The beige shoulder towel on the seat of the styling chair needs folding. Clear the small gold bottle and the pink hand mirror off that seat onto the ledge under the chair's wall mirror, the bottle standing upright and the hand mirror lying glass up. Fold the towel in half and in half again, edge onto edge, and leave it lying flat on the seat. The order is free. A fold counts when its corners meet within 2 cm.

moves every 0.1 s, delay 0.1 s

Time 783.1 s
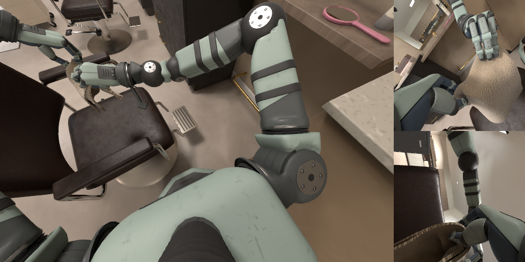C564 R421571324413547514452425455003t512526606i515541605m503542606r489539602e535537331 L404572347500600501415501448003t513465603i516448606m503451605r490456602e408534268

hold
hold
R501499500
hold
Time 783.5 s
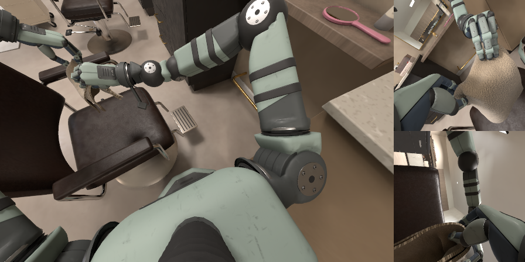C564 R421571324413547514452425455003t512526606i515541605m503542606r489539602e534536330 L404572347500600501415501448003t513465603i516448606m503451605r490456602e408534268

hold
hold
hold
R503512500503501493500 L505515501501500499500
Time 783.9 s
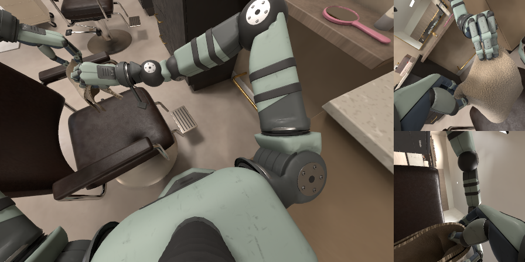C564 R421570324413547514452425455003t512526606i515541605m503542606r489539602e534536330 L404572347500600501415501448003t513465603i516448606m503451605r490456602e408534268

R505525501505502486500 L509531503501500498500
R506530501506502483500 L510538503501500498500
R506531501506502483500t503525491 L510538503502500498500
R506530500506502483500 L510537503502500498500
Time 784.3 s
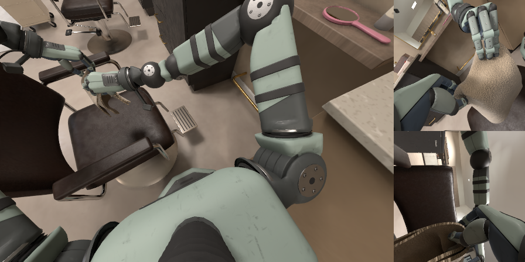C564 R423583325426564521435441451003t512526606i515541605m503542605r489539602e533530327 L408587349503600502415504448003t513465602i516448606m503451605r490456602e405537267

R506531501505502483500 L510537504501500498500
R506530501505502483500 L511535505502500498500
R507530502506502483500 L515534506502500498500
R512530504506501483500 L520531509502500497500
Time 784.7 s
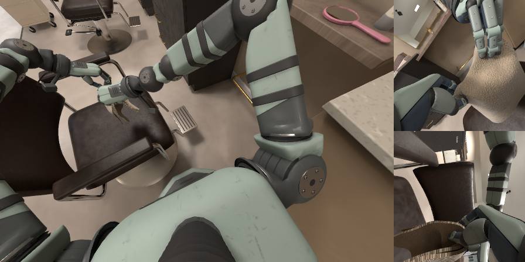C564 R427599327447580530421467449003t512526606i515541605m503541605r489539602e527526322 L414605352507600505415509448003t513465602i516448606m503451605r490456602e404542270

R518530508505501483500 L524527512502500497500
R523526511503501486500 L527522514502500497500
R527523513502500488500i502490496 L530519515502500497500
R530520515502500490500 L531517516502500498500
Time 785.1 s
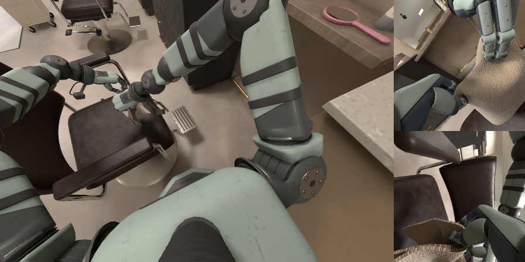C564 R436610331463586534416484448003t513526606i516541605m503541605r489539602e525525320 L424614358511599507415513449003t513465602i516448606m503451605r490456602e407549275

R531518515501500491500 L531516515502500498500
R531517515501500492500 L531515515502500497500
R528514513501500494500m501494498 L528514514502499497500
R518508507 L518508508
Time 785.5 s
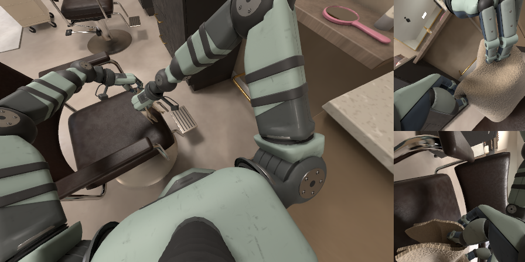C564 R449618338473590535415495448003t514525606i519540605m503541605r489539602e529525321 L438622365515598509416518449003t513465602i516448606m503451605r490456602e412556281

R507502502 L506501502501500499500m501506498
R501500499t500527491
Li500515495r500501500
Ri497490495
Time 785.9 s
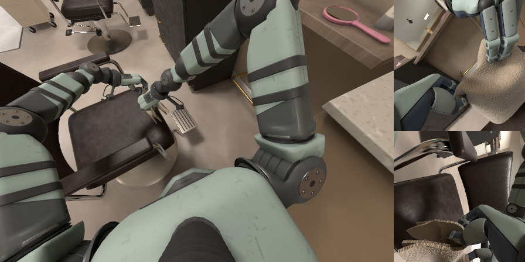C564 R450618339473590535415495448003t515525606i519541605m503541605r489539602e530525322 L438622365516598510416519449002t513465603i516448606m503451605r490456602e413557282

Lt502485493
Rm501494497
Ri495491496 L500499499t502484493
hold
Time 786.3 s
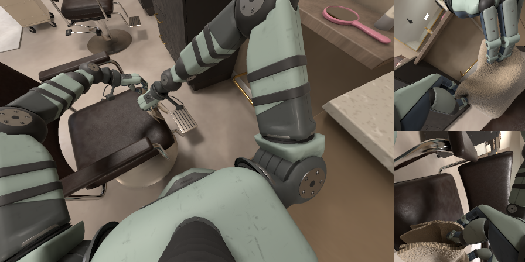C564 R450618339473590535415495448003t515525606i521540605m504541606r489540603e529525322 L438622365516598510416519449002t513465603i516449606m503451605r490456602e413557282

hold
L500500499i501515494m500506497
hold
L500499499
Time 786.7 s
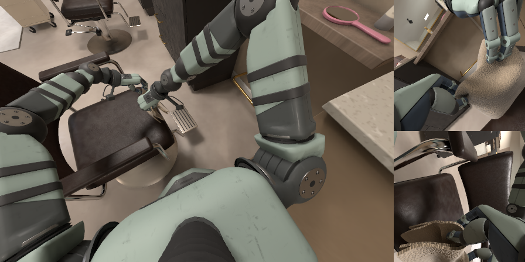C564 R450618339473590535415495448003t515525606i522539605m504541606r489540603e529525322 L438622365516598510416519449002t514465603i518449606m503451605r490456602e413557282

hold
hold
hold
hold
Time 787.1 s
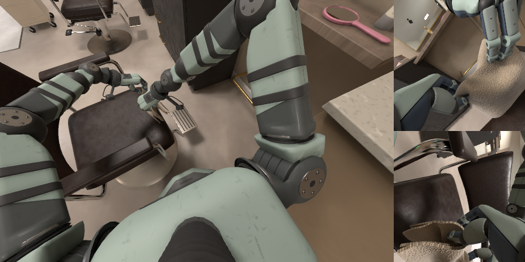C564 R450618338473590535415495448003t515525606i522540605m504541606r489540603e529525322 L438622365516598510416519449002t514465603i519449606m503451605r490456602e413557281

hold
hold
hold
hold
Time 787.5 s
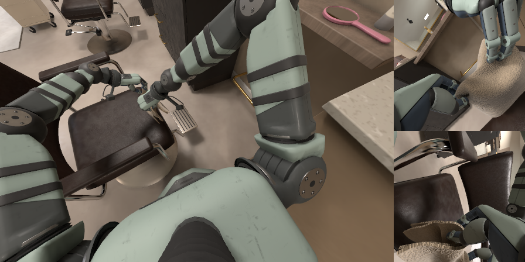C564 R450618339473590535415495448003t515525606i522540605m504541606r489540603e529525322 L438622365516598510416519449002t514465603i519449606m503451605r490456602e413557281

hold
hold
hold
hold
